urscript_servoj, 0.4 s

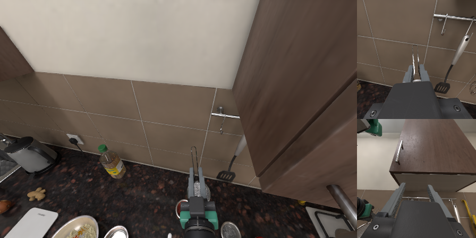R joints 13 -15 134 -43 30 66, 326 -190 484, 64 20 74, 34 -94 -3, 60. L joints -42 28 119 118 87 -139, 464 73 396, 90 37 -22, 42 -89 19, 17. Torso joints 385. Base. Camera 275 39 772, 68 35 -64, 46 -89 0
servoj([0.2312, -0.2649, 2.3419, -0.7583, 0.5270, 1.1483]) # right
rq_move(64) # right
servoj([-0.7263, 0.4917, 2.0776, 2.0676, 1.5236, -2.4337]) # left
rq_move(202) # left
set_torso([0.385])
set_base([0.000, 0.000, 0.0000])

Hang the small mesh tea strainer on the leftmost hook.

servoj([0.2315, -0.2642, 2.3415, -0.7603, 0.5275, 1.1504]) # right
servoj([-0.7205, 0.6747, 1.9854, 2.2089, 1.4426, -2.6837]) # left
rq_move(255) # left
